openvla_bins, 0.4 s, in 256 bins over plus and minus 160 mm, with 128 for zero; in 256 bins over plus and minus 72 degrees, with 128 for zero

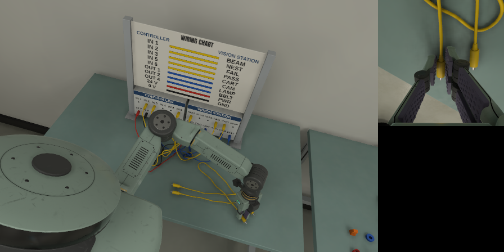R 211 351 1079, -6 73 69, 87 -30 39, 12. Base. Camera 1041, 12 -65 -75

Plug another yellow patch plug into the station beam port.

132 103 100 128 128 128 1 128 128 128
